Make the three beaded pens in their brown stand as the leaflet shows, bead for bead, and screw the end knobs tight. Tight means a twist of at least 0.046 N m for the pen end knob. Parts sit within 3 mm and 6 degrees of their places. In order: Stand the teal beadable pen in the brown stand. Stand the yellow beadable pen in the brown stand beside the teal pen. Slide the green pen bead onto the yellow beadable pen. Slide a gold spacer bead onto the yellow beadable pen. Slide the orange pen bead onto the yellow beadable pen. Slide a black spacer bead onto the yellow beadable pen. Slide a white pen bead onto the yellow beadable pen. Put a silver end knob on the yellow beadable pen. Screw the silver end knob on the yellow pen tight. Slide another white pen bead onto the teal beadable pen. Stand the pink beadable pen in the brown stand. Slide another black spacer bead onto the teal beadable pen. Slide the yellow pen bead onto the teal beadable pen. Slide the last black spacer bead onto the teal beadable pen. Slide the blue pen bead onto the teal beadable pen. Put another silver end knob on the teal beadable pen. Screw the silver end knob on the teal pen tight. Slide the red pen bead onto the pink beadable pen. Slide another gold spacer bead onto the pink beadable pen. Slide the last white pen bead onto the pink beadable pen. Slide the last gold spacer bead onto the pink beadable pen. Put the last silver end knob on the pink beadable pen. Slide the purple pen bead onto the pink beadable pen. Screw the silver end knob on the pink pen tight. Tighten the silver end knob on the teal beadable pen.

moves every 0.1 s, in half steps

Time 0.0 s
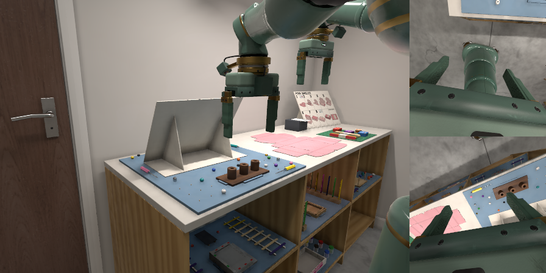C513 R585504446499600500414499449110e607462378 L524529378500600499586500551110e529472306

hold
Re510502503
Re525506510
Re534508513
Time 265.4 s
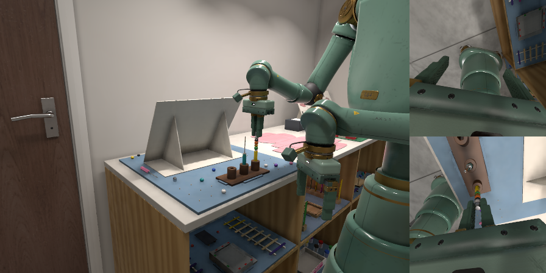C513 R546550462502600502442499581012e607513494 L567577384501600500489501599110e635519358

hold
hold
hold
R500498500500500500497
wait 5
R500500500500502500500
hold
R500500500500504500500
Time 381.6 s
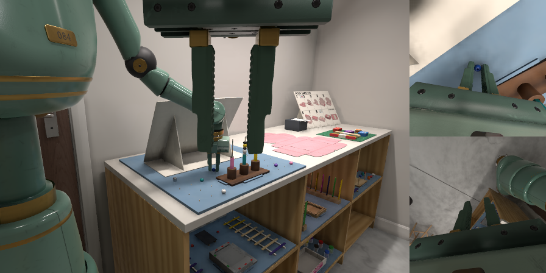C513 R503514293499600500400499509025e439485280 L507583461501600509599501487016e451487434

L500500500500500500497
L500500500
L500500500500500500497
hold
L498500501500500500497
L498500501500500500497
L497500499500500500497
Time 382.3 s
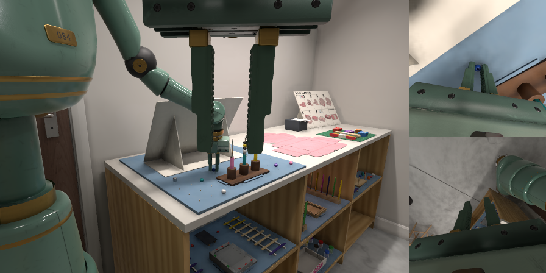C513 R503514293499600500400499509025e439485280 L507583461501600510599501487014e451487434

L500500500500500500497
L500500500500500500497
L500500500500500500497
L500500500500500500497
L500500500500500500497
L500500500500500500497
L500500500500500500497
L500496500500500500497
L500492500500500500497
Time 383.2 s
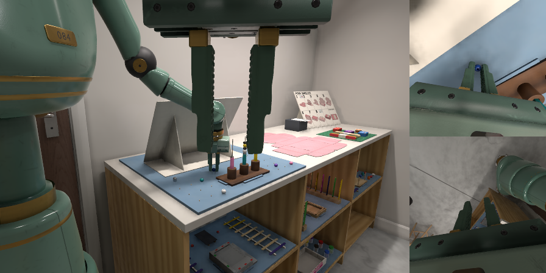C513 R503514293499600500400499509025e439485280 L507583461500600510599501487014e451487434

L500482500500500500497
L504470501500500500497
L508454499500500500497
L512440498500500500497
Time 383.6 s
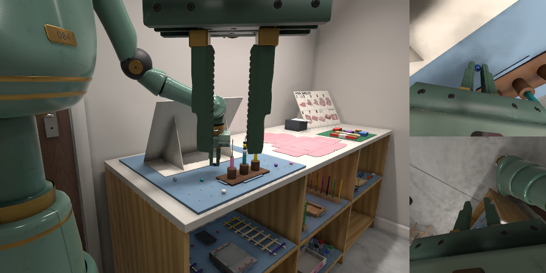C513 R503514293499600500400499509025e439485280 L508576461501600510599501487014e447488434

L520428495500500500497
L526420491500500500497e497502497
L535420485500500500497
L542422481500500500497
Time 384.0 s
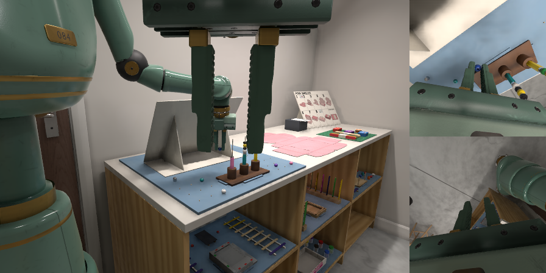C513 R503514293499600500400499509025e439485280 L513560460501599510599500487014e446489433

L548428479498500501497
L551434478498500501497
L548448479501500502497
L544460480501500502497
